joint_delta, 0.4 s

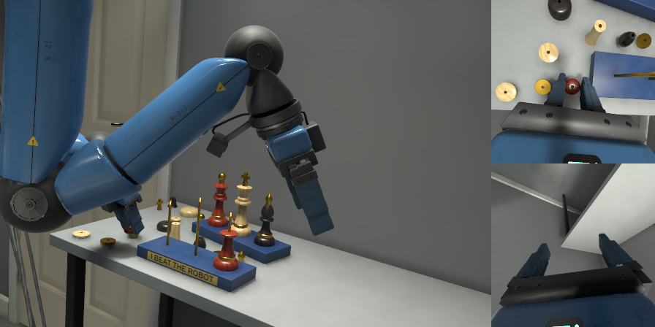R joints 26 -10 144 0 -107 4, 375 -358 281, 41 -20 -89, 49 87 3, 94. L joints -1 -25 114 -10 -62 -159, 376 242 61, 45 14 -88, 29 -96 0, 30. Torso joints 784. Base. Camera -95 -835 467, 58 79 -19, 81 -57 10

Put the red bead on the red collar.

R500501499500500500500 L423531641473316549470 B500500500
